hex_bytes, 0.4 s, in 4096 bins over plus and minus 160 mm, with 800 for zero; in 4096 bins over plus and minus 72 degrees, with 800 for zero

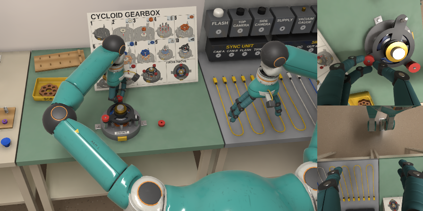R 332 875 817, 0 100 0, -99 0 -13, 126, tips 0 -75 146, 12 74 147, -12 74 147. L -113 992 992, 0 100 4, -29 3 -96, 8, tips 0 14 145, 12 -20 147, -12 -2 141. Base. Camera 1081, 3 72 69, 100 -4 0

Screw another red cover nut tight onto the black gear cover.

8008008008008008000008008008008008008008008008007FD8007FB800800800E3E8009DB90B8005FF8F480079D81E800800800
